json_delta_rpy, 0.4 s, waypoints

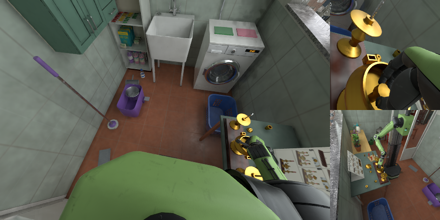R 344 -469 172, -1 -13 -99, 77 -63 7, 21, tips 14 29 124, 24 65 125, 5 65 124, -10 40 59. Base. Camera 114 12 886, 47 9 -88, 18 -98 0

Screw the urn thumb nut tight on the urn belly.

{"arm": {"position": {"x": -1.1, "y": -1.9, "z": -0.2}, "rotation": {"roll": 8.6, "pitch": -2.7, "yaw": -35.8}, "grip": 0.06, "thumb": {"thumb_x": 2.0, "thumb_y": 14.9, "thumb_z": -4.9}, "index": {"index_x": -1.6, "index_y": -7.3, "index_z": -2.4}, "middle": {"middle_x": 0.0, "middle_y": -7.3, "middle_z": -2.8}, "ring": {"ring_x": 0.0, "ring_y": 0.5, "ring_z": -1.7}}}
